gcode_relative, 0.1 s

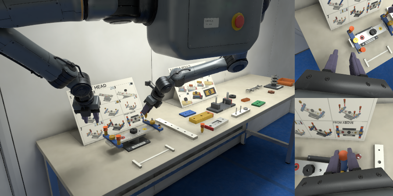R 483 -37 129, 53 26 -81, 44 -90 0, 22. L 308 297 226, 47 -21 -86, -42 -91 0, 34. Base. Camera -585 478 618, 85 -42 -33, -45 -89 -3

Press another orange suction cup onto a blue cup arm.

T1 G91 G1 X-0.2 Y0.7 Z-0.6 A-0.1 B-0.1 C0.1 S0.7
